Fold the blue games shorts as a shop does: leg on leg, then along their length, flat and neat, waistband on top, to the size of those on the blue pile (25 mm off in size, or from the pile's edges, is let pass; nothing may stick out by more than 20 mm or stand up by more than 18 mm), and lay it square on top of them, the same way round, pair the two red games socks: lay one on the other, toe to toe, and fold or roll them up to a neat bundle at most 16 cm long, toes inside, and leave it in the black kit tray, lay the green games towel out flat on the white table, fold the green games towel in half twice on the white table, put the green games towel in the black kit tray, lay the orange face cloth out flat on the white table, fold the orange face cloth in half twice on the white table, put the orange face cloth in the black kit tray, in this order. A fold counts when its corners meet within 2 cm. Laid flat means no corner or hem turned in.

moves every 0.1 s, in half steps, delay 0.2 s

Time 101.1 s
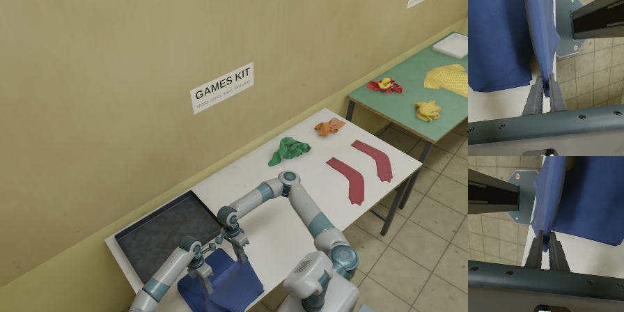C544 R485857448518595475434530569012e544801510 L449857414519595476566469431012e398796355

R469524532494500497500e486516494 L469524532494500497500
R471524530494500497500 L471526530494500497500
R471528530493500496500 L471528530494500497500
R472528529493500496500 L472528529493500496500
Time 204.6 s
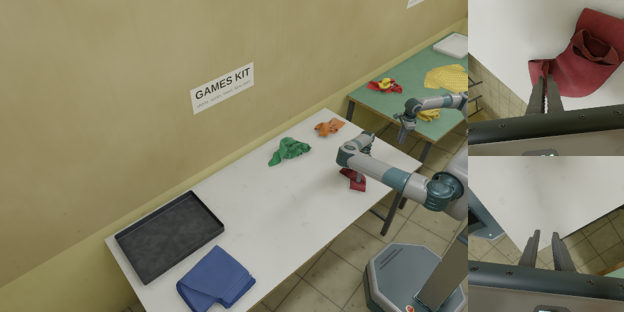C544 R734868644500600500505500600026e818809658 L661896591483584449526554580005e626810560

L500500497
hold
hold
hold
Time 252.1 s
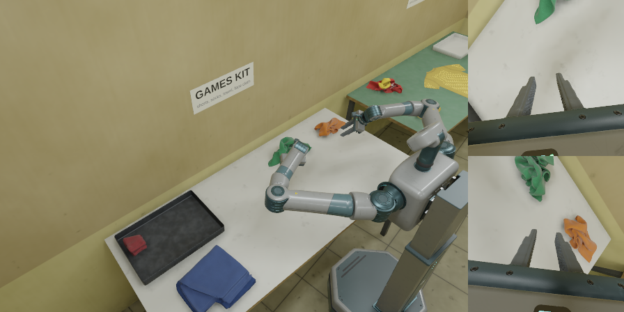C544 R646855659455581539518465592040e759810646 L549858583480593531598520503044e528793484

R442514524522458504500e488510503 L492522550494524505500e506502552
R442512524522458504500 L491522551492524504500
R442510524522458504500 L492522550492524504500
R442512524524460505500 L492522550492524504500
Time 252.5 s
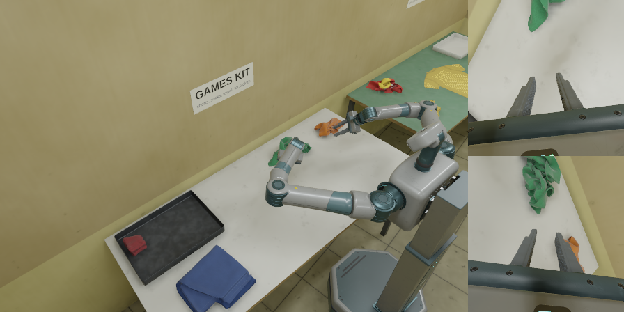C544 R636858664445575537496454589040e758813647 L548862592482594530597523488044e529793492

R443512522524460505500 L492522550494524505500
R443512522524460505500 L492522550494524505500
R441512521522458504500 L491522548494524505500
R441514521522458504500 L491522548494524505500
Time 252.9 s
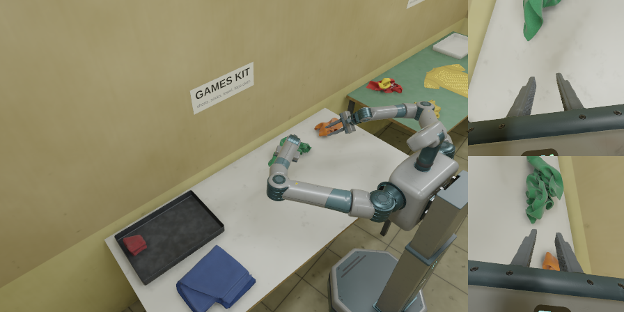C544 R626860668435569531477442578040e755814647 L546866601484595527593524473044e531795501

R441514521522458504500 L492522550494524505500
R444512520522460504500 L492522550492524504500
R444512520522460504500 L492522550492524504500
R444512520524460505500 L491522548492524504500
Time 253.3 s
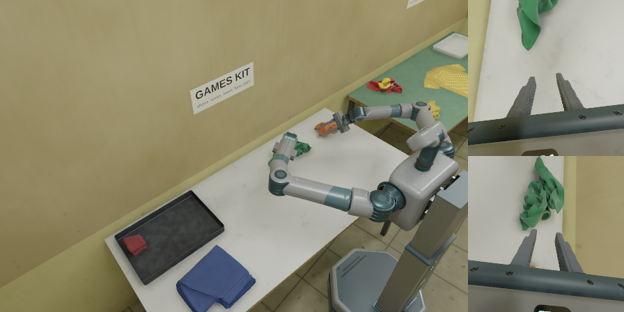C544 R615863672427564522460433563040e750815648 L545870610485596525588524459044e534797509

R444514520525460504500 L491522548494524505500e525510559
R444512520525460504500 L491522548494524505500e528508562
R444512520523460503500 L491522548494524505500
R444512520522458504500 L490522550494524505500
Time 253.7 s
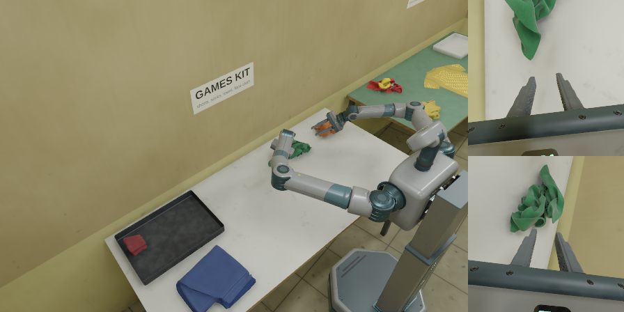C544 R606866676421561512449425542040e743815649 L543875619487597522581524446044e538799519

R444512520524458505500 L491522551494524505500
R445514519524458505500 L491522548494524505500
R447514517525460504500 L492522547494524505500
R451514515522462504500 L492518544494522505500
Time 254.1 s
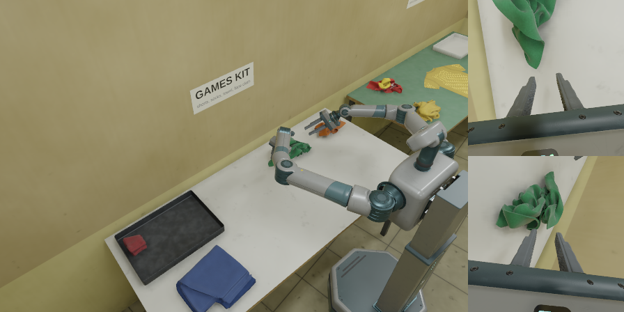C544 R595869681419558499442420516040e729822649 L541880629487597519570522432044e545801531

R456512512520466503500 L493516540495520504500
R468508509515476504500 L495512529496514502500
R479504504510484503500e443504492 L497508518498510503500
R490500500e465500496 L498502509
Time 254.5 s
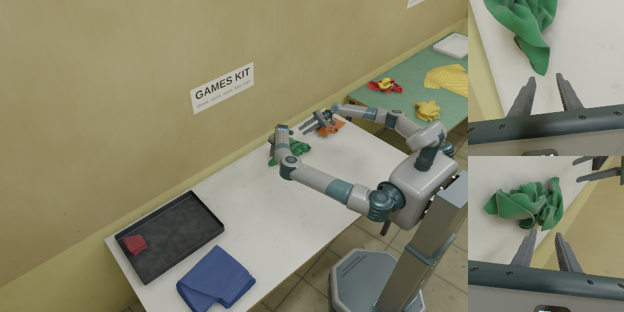C544 R588871683419557489443418497040e718826647 L540882635488598517562521424044e550803538

R497496498503496500500
hold
R500498497
hold
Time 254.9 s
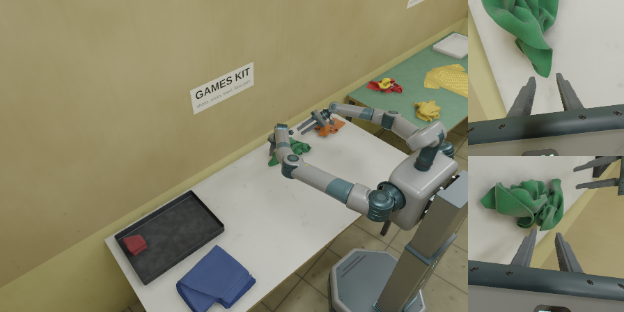C544 R586872684419557487444418491040e712827646 L540883637487598516559521422044e553805541

hold
hold
L501498496
hold
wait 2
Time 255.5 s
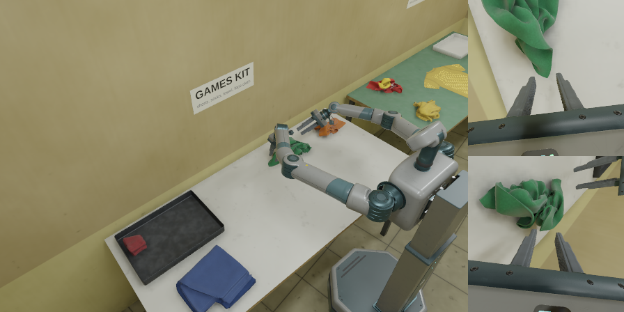C544 R586872684419557487443418491040e712827646 L540883637487598517559521422044e553805541

R500498497500500500496 L500496497501496498494
R500500497 L498496496501492498500
R498504499500498503500 L497498498501482496500
R498508499499498504500 L497500498502474494500
R497510500500498507500 L496502499503464492500
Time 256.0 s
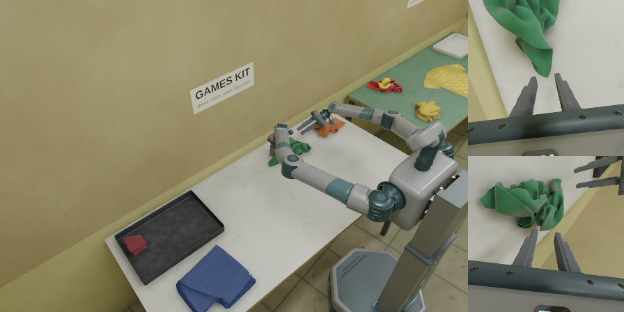C544 R586872684419557487443418491036e712827646 L540883637487598517561521423038e553805541

R496512499500498507500 L494502498504458491500
R494512498500496507500 L494504498503454490500
R492512497 L494506498503454490500e519506522
R491512496500496507500 L496508499503454490500
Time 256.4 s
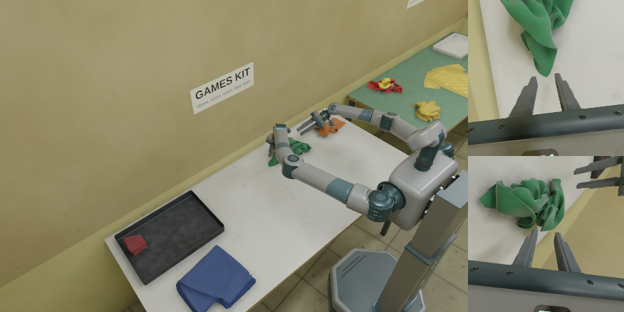C544 R585874685418555485446416491036e711830645 L538884637488598516575519436038e554806542

R490510497500498507500 L494506498504454491500
R491512496500498507500 L494508498504454491500
R489510494498498506500 L496508499504454491500
R491510496498496506500 L496510499503452490500
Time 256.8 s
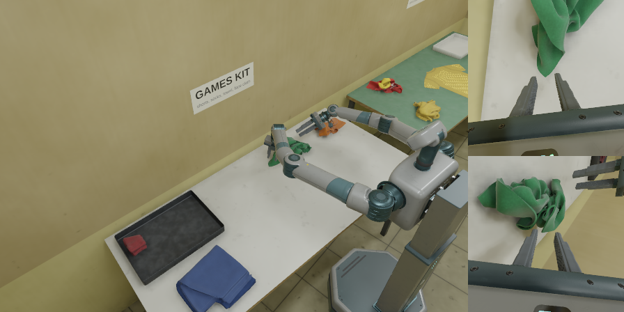C544 R584877685416551483450414490036e708832643 L537885638490598514590515459038e555806543

R491510496498496506500 L496510499503452490500
R489510494500496507500 L496512499503454490500
R489508494500498507500 L497514498504454491500
R489508494 L497514498504454491500
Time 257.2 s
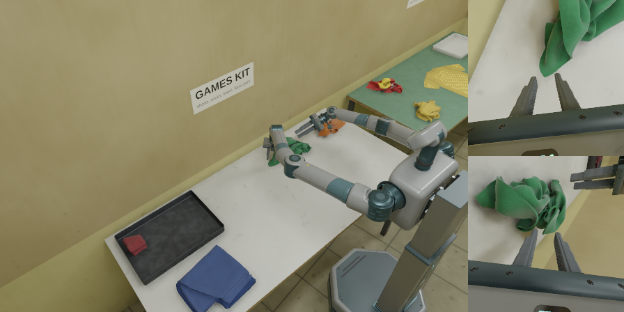C544 R582879684414548481453412490036e704835641 L536887638492599514599510486038e557808545

R488508493 L497514498504454491500
R488510493 L497514498504454491500
R486510492 L498514499503454490500
R483506492 L498514499503454490500
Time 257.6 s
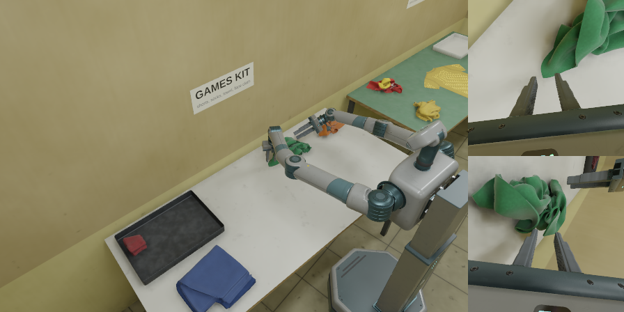C544 R579881684413545480456411490036e699837639 L535890638494599514598503517038e558811546

R483502492 L498516499503452490500e519510517
R483498492 L500516497504452491500
R483496489 L498514499503456492500
R483496489 L498514499502466494500
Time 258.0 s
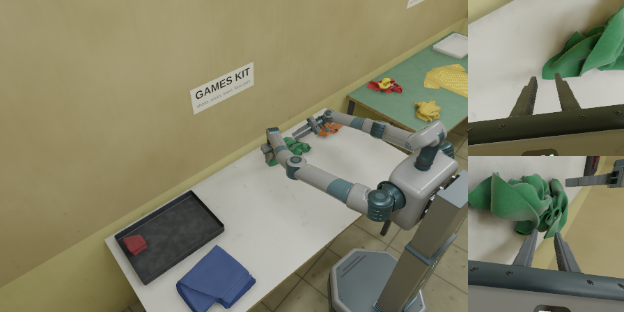C544 R576883683413545480456411490036e695838638 L535894639496599514590497543038e559813547

R482496491 L501518498501478496500
R482496491 L500522497
R480494490 L500524497
R481494488 L498524496
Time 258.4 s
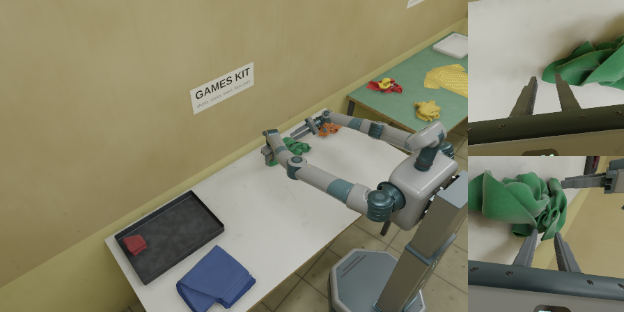C544 R573883683413545480456411490036e693837637 L534896639497599515581494559038e560814548

R483492489 L501522496
R487492490 L502516497
R493492492 L502508497
hold
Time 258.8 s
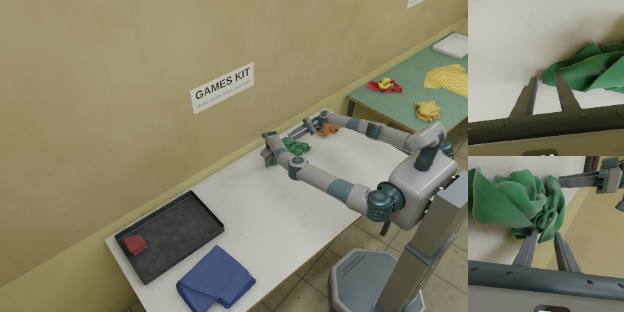C544 R569882681413545480456411490036e688836635 L534901639497599515580493560038e563818549

R501496496
hold
hold
hold
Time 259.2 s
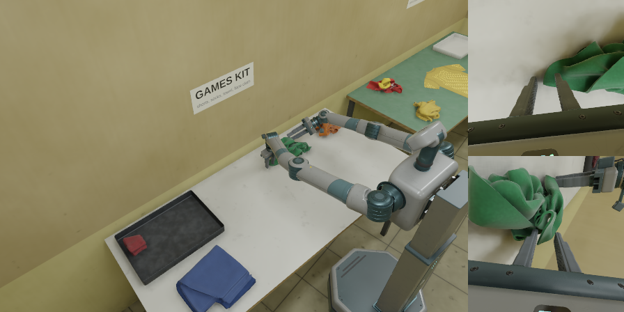C544 R569882681413545480456411490036e687836635 L534902639497599515580493560038e563818549

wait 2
R505494494
hold
R505494494
hold
